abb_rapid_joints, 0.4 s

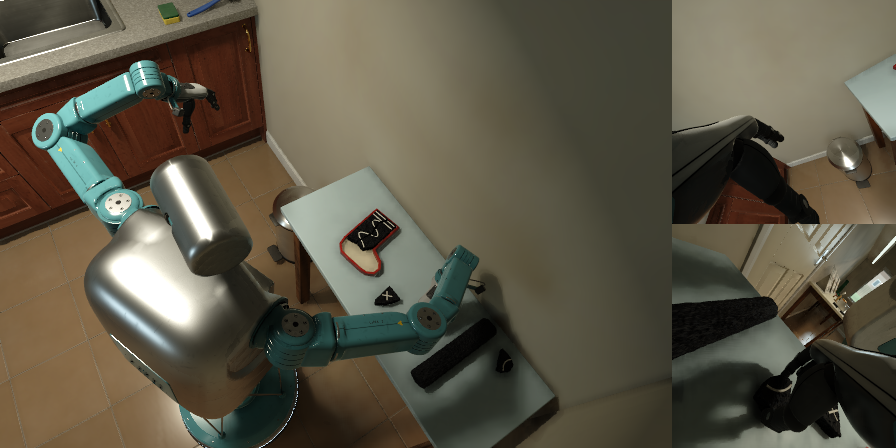R joints 78 49 -86 54 97 -108 -162, 440 -441 825, 0 0 -100, -98 21 0, 32, tips 15 14 124, 16 78 125, 6 44 67. L joints 94 83 -55 124 83 -88 39, 431 368 1130, 0 0 -100, -100 0 0, 96, tips 15 12 123, 21 -106 124, 4 -106 125. Torso joints 285. Base. Camera -112 -418 2055, 45 25 -86, 58 -82 6
T_ROB_R: MoveAbsJ [77.6,48.5,-86.4,54.2,97.1,-107.7,-161.9], vmax, fine, tool0;
T_ROB_R: g_MoveTo 32.2;
T_ROB_R: Set_thumb [15.4,13.9,124.3];
T_ROB_R: Set_index [15.8,78.4,125.3];
T_ROB_R: Set_middle [6.3,43.7,67.0];
T_ROB_L: MoveAbsJ [94.5,83.2,-55.0,123.8,83.2,-87.9,39.3], vmax, fine, tool0;
T_ROB_L: g_MoveTo 96.0;
T_ROB_L: Set_thumb [15.2,12.0,123.1];
T_ROB_L: Set_index [21.2,-105.7,124.2];
T_ROB_L: Set_middle [4.1,-106.2,125.3];
Set_torso [284.6];
Set_base [0.0,0.0,0.0];

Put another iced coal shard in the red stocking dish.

T_ROB_R: MoveAbsJ [81.0,51.4,-84.5,59.6,97.9,-112.3,-158.3], vmax, fine, tool0;
T_ROB_R: g_MoveTo 17.4;
T_ROB_R: Set_thumb [16.3,27.5,122.5];
T_ROB_R: Set_index [16.8,64.6,123.5];
T_ROB_R: Set_middle [6.3,43.7,62.9];
Set_base [0.2,0.2,0.0];
